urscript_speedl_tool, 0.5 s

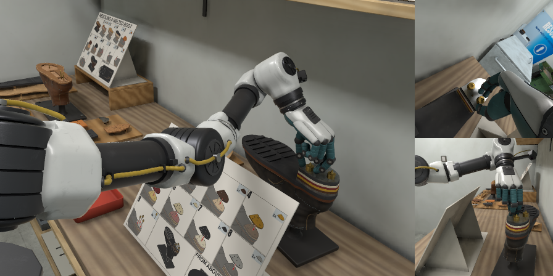R 252 420 743, 0 100 0, 81 0 -59, 22, tips 15 28 125, 24 65 126, 7 65 125, -10 40 66, -21 39 60. Base. Camera 658, 2 44 90, 100 -4 0

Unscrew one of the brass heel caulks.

speedl(in_tool([0.000, -0.001, 0.001, 0.00, 0.00, -0.04]), a=5)
rq_move(230)
set_thumb([0.000, 0.012, 0.000])
set_index([0.000, -0.015, 0.000])
set_middle([0.000, -0.012, 0.000])
set_ring([0.000, 0.000, 0.000])
set_little([0.000, 0.000, 0.000])
set_base([0.000, 0.000, 0.000])
